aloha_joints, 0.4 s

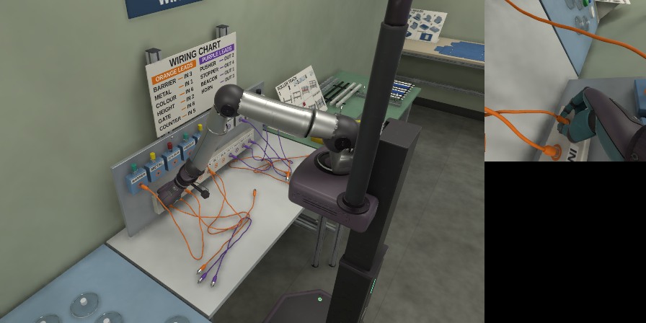R joints -29 74 -12 80 -52 -23 -6, 628 242 81, 49 -22 -84, 17 97 -16, 3, tips 13 32 124, 17 56 125, 6 45 62, -10 43 56, -22 42 51. Torso joints 931. Base. Camera -252 930 1055, 49 -66 -58, -81 -59 0
[-0.513, 1.299, -0.216, 1.392, -0.915, -0.399, -0.104, 0.04, 0.013, 0.032, 0.124, 0.017, 0.056, 0.125, 0.006, 0.045, 0.062, -0.010, 0.043, 0.056, -0.022, 0.042, 0.051, 0.931, 0.000, 0.000, 0.000]

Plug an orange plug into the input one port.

[-0.510, 1.301, -0.216, 1.383, -0.918, -0.399, -0.103, 0.14, 0.015, 0.026, 0.124, 0.017, 0.065, 0.125, 0.006, 0.044, 0.067, -0.010, 0.042, 0.060, -0.021, 0.040, 0.054, 0.931, 0.000, 0.000, 0.000]
